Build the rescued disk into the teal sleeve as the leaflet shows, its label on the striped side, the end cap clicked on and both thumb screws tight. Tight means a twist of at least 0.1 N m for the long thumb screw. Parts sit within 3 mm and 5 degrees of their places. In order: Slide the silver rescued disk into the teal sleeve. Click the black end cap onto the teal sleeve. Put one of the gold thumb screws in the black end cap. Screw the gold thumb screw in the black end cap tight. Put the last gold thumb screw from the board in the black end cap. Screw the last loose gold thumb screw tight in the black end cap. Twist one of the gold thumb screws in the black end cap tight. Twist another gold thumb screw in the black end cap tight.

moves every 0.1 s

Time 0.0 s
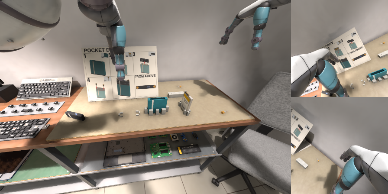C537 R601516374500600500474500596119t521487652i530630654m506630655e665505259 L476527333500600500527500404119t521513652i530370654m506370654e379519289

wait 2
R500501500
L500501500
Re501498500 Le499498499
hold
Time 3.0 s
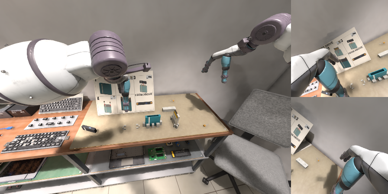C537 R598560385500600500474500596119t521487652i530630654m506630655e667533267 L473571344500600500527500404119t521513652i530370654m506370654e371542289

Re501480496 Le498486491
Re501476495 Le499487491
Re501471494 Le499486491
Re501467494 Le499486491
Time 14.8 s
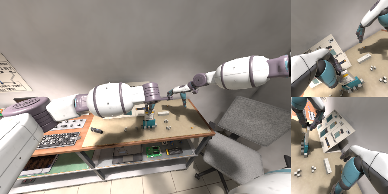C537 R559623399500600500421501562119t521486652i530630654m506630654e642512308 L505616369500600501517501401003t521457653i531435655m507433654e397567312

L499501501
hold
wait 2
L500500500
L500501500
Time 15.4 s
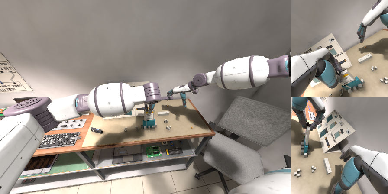C537 R559623399500600500421501562119t521486652i530630654m506630654e642512308 L504616369500600501518501402003t521457652i531435655m506433654e398567312

L500503500
L500503500
L500502500
L500502500
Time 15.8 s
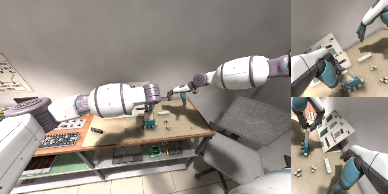C537 R559623399500600500421501562119t521486652i530630654m506630654e642512308 L504617369500600501518501402003t521457652i531435655m506433654e398568312

L500503500
L500503500
L500503500
L500504500
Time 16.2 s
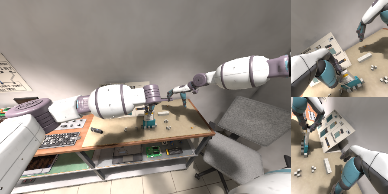C537 R559623399500600500421501562119t521486652i530630654m506630654e642512308 L505619369500600501518501402003t521457652i531435655m506433654e398569312

hold
L500501500
hold
hold
L500503500
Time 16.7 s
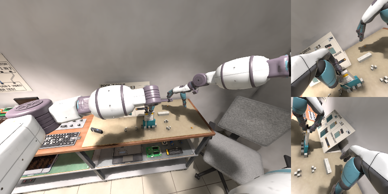C537 R559623399500600500421501562119t521486652i530630654m506630654e642512308 L505620369500600501518501402003t521457652i531435655m506433654e398569312

L500508500e499502499
L500515500e499505498
L500519500e499508498
L500523500e500512497
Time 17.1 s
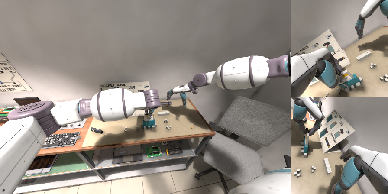C537 R559623399500600500421501562119t521486652i530630654m506630654e642512308 L505626369500600501518501402003t521457652i531435655m506433654e398571311

L500524500500500499500e500513497
L500522500
L500519500
L500514500
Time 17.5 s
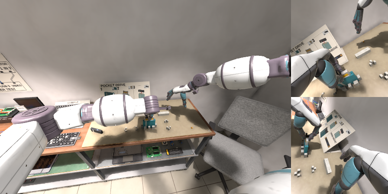C537 R559623399500600500421501562119t521486652i530630654m506630654e642512308 L505634369500600501518500402003t521457652i531435655m506433654e398576310

L500510499
L500507499
L500504500t505472489i498522490m500509496
L500503500t502490497i499508497m500503499
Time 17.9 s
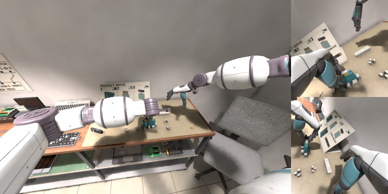C537 R559623399500600500421501562119t521486652i530630654m506630654e642512308 L505637369500600501518501402004t521457653i530434655m506433654e398578309

L500503500t500501500i500499500m501500500
Lm500499500
Li500499500
Lt500500499m500498500
Lt500502500i500497500m500496501
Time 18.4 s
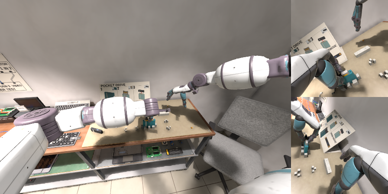C537 R559623399500600500421501562119t521486652i530630654m506630654e642512308 L505637370500600501518501402008t521460653i530433655m506432653e398578309

Lt500505500i500490500m500490501
Lt501508500i500486499m500484501
Lt500509500i500486499m500487500
L500500500t500505500i500492500m500493500
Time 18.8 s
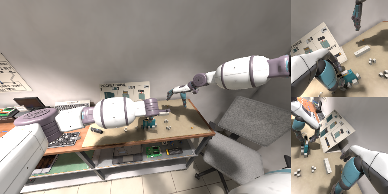C537 R559623399500600500421501562119t521486652i530630654m506630654e642512308 L505638369500600501518501402029t521468653i530419654m506417654e398578309

Lt500501501
R497502499 L500498500t500502500i499497500m500498500
R492504499 L500492500t500505500i499494500m500495500
R482510497 L500485500i500493500m500494500e499489503
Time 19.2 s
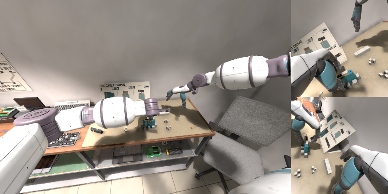C537 R558623399500600500421500562119t521486652i530630654m506630654e641512309 L505637369500600501518501402036t521471653i530415654m506414654e398578309

R470518495 L499477500t500504500
R461526494 L494475500500501500500
R457530493 L485479499499502500500
R463527494 L471486498500504500500
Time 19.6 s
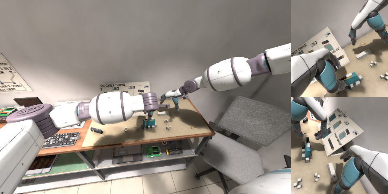C537 R544633396500600499421501562119t521486652i530630654m506630654e627506321 L502628369500600501517501402046t521475653i530408654m506409654e395573309

R474518495 L456492496500505500500e458489478
R486510497 L443497494500507500500e446488467
L437499493499508500500e441488459
R499500499 L433500492499509500500e441489452
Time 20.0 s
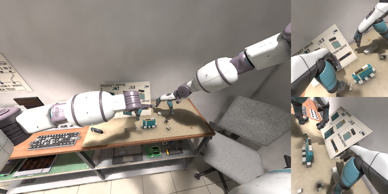C537 R537638395500600499421501562119t521486652i530630654m506630654e616502327 L485626367500600501510501400046t521475653i530408654m506409654e376568297

L432500492499509500500e443489449
L432499493500509500500e447488446
L432500494499508499500e453488445
L432499494499508499500e458486444
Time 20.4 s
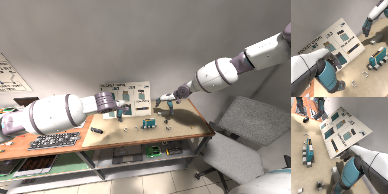C537 R537638395500600500421500562119t521486652i530630654m506630654e616502327 L454626364500600500495500400046t521475653i530408654m506409654e354564276

L432500493499509500500e462486444
L432502492500509500500e467488444
L431505492500508500500e471489445
L434512493500508499500e478492451
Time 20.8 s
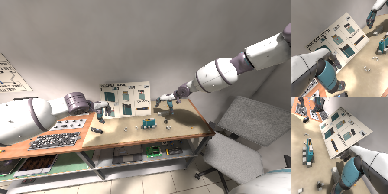C537 R537638395500600500421500562119t521486652i530630654m506630654e616502327 L427626361499600500483500401046t521475653i530408654m506409654e341559254

L441525494499507499500e485498461
L455533496500506500500
L470538498500504500500
L484534499
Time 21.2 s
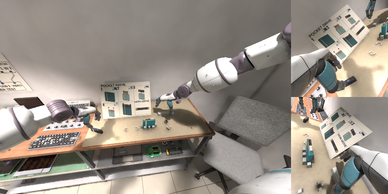C537 R537638395500600500421500562119t521486652i530630654m506630654e616502328 L408638359500600500474500403046t521475653i530408654m506409654e337560242

L493524501
L498512501
L500506500
hold
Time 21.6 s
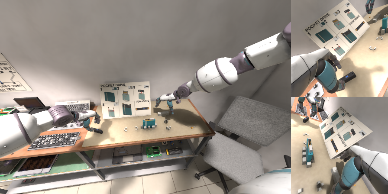C537 R537638395500600500421501562119t521486652i530630654m506630654e616502327 L405645359500600500474500403046t521475653i530408654m506409654e337562241

hold
hold
L500504500
L500509499
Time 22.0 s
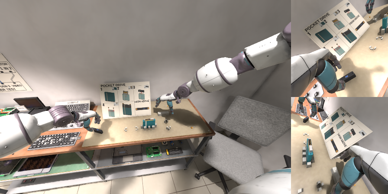C537 R537638395500600500421501562119t521486652i530630654m506630654e616502328 L406646359500600500474500403046t521475653i530408654m506409654e337563241

L500516499
L500521499
L500523499e502506504
L500520499
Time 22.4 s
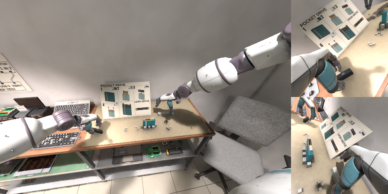C537 R537638395500600500421501562119t521486652i530630654m506630654e616502328 L406653359500600500474500403046t521475653i530408654m506409654e338566242

L500514500
L500509500
L500504500
hold
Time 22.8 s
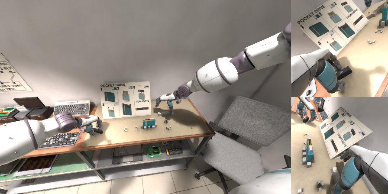C537 R537638395500600500421501562119t521486652i530630654m506630654e616502327 L406657358500600500474500403046t521475653i530408654m506409654e338567242

hold
Lt500497500i500501500m500501500
Lt500494500i500505500m500504500
hold
Lt500496500i500505500m500504500
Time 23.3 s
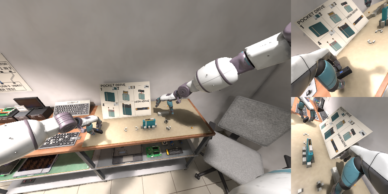C537 R537638395500600500421501562119t521486652i530630654m506630654e616502327 L406657358500600500474500403037t521470653i530413654m506413654e338567242

Lt500497500i500505500m500504500
Lt500497500i500504500m500504500
Lt500497500i500505500m500504500
Lt500497500i500505500m500504500
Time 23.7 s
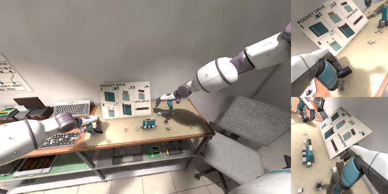C537 R537638395500600500421501562119t521486652i530630654m506630654e616502327 L406657358500600500474500403028t521467653i530419655m506418654e338567242

Lt500497500i500505500m500504500
Lt500496500i500505500m500504500
Lt500496500i500505500m500504500
Lt500496500i500505500m500504500
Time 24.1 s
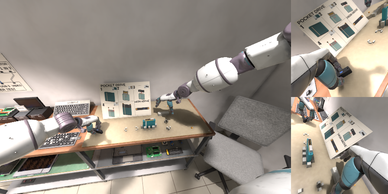C537 R537638395500600500421501562119t521486652i530630654m506630654e616502327 L406657358500600500474500403018t522462653i530425655m506423654e338567242

Lt500496500i500505500m500504500
Lt500496500i500505500m500504500
Lt500501500i500500499m500504500
Li500500499m500505500
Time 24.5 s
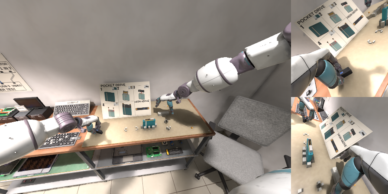C537 R537638395500600500421501562119t521486652i530630654m506630654e616502327 L406657358500600500474500403014t521461654i530427655m506427654e338567242

L500501500t501485496i499511497m500503499
Lt503469489i499521493m500507496
Lt505459482i499527488m501510494
Lm501511494
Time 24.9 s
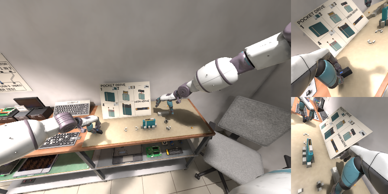C537 R537638395500600500421501562119t521486652i530630654m506630654e616502327 L406657358500600500474500403010t521458653i529429655m506428654e338567242

L500498500t505461483i499527487m501512494
L500493500
L502483501
L505471501
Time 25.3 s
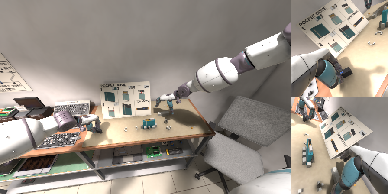C537 R537638395500600500421501562119t521486652i530630654m506630654e616502327 L406655358500600500474500403010t521459653i531430655m507428654e338566242

L514461502500498500500
L527453503500497500500e502486512
L543451505500495500500e506488523
L555450507500494501500e511490534
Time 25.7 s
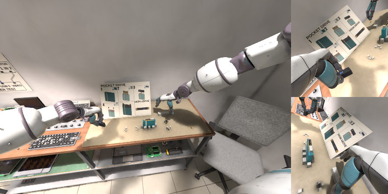C537 R537638395500600500421501562119t521486652i530630654m506630654e616502328 L419634360501600501480501402010t521459653i531430655m507428654e338561246

L564458507500493500500e517496544
L567465507500493500500e522498550
L567477507500493500500e528503553
L567488506500493501500e534507555
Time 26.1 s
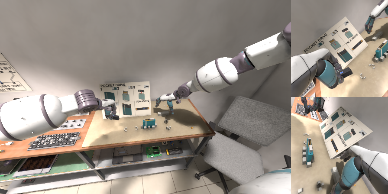C537 R537638395500600500421501562119t521486652i530630654m506630654e616502327 L445622363500600501490501401010t521459653i531430655m507428654e346560265

L567496506501493500500e539510555
L567501505501493500500e543511554
L567501506501493500500t507461482e547511553
L566500507501493501500e552510552
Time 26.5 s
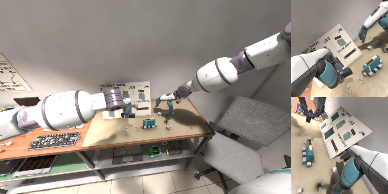C537 R537638395501600500421501562119t521486652i530630654m506630654e616502327 L472622366500600502500502400010t521458653i531430655m507428654e363565286

L566501507501493501500e556510549
L566501506501493500500e558510545
L560502506501494500500e556508538
L550506504500495500500e548509529
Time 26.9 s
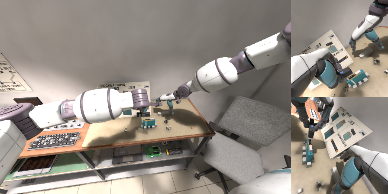C537 R537638395501600500421501562119t521486652i530630654m506630654e616502327 L494622368500600502508502400010t521458653i531429655m507428654e386568305

L535510503501496500500e536509519
L520514502501497500500
L508516501
L502515500
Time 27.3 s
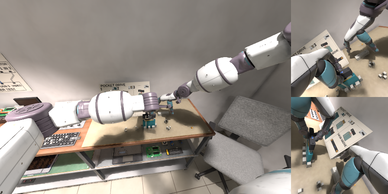C537 R537638395500600500421501562119t521486652i530630654m506630654e616502327 L505628369499600502513503401010t521458653i531429655m507428654e396572310

L500510499
L500505499
hold
hold
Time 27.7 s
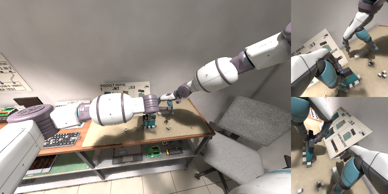C537 R537638395500600500421500562119t521486652i530630654m506630654e616502327 L505630369499600503513503401010t521458653i531429655m507428654e396574309

L500501500500499499500
L500503500501498499500
L500504500501497499500
L501503500501497499500t507462483i498528487
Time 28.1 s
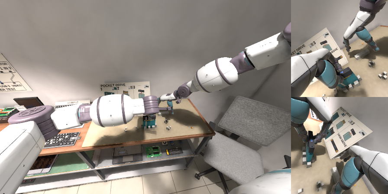C537 R537638395500600500421501562119t521486652i530630654m506630654e616502327 L505631369501600504516504401010t521458653i531429655m507428654e397575309

L501502500
hold
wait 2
L499499500
L500497500
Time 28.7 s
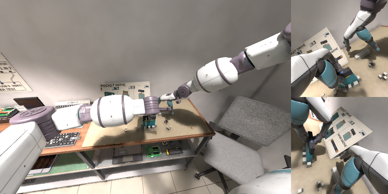C537 R537638395500600500421501562119t521486652i530630654m506630654e616502327 L505631369501600504516504401010t521458653i530429655m507428654e397576309

L500497500500499500500
L500499500
L499501500501499500500
hold
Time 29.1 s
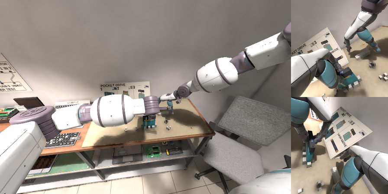C537 R537638395500600500421501562119t521486652i530630654m506630654e616502327 L505631369501600504518504402010t521458653i530429655m507428654e397576309

hold
L500502500
L500503500
L500503500
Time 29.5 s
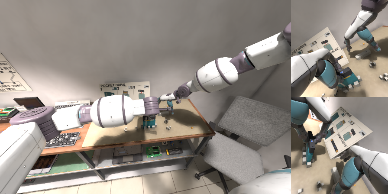C537 R537638395500600500421501562119t521486652i530630654m506630654e616502327 L505631369501600505518505402010t521458653i530429655m507428654e397576309

L500502500
L500502500
L500503500
L500504500
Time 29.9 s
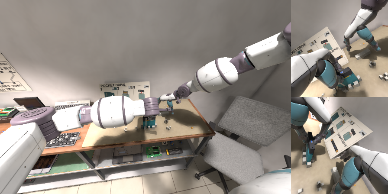C537 R537638395500600500421501562119t521486652i530630654m506630654e616502327 L505632369501600505518505402010t521458653i530429655m507428654e397577309

L500505500e500499500
L500505500
L500505500
L500506499
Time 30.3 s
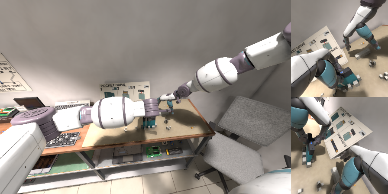C537 R537638395500600500421501562119t521486652i530630654m506630654e616502327 L505635369501600505518505402010t521458653i530429655m507428654e397577309

L500505500
L500500500
hold
hold
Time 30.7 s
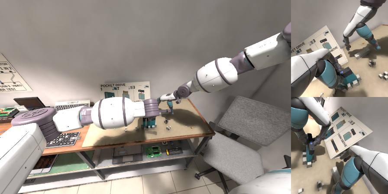C537 R537638395500600500421501562119t521486652i530630654m506630654e616502328 L505635369501600505518505402010t521458653i530429655m507428654e397578309

hold
hold
hold
L499500500500501500500
